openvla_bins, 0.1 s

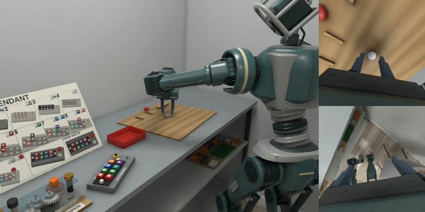R 661 -136 1455, 0 95 33, 98 -6 17, 110. L 44 27 1467, 0 94 33, 97 8 -23, 42. Base. Camera 549, 0 -95 -33

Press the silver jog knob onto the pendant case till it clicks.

128 128 128 128 128 128 255 128 131 129 128 128 128 98 128 128 128
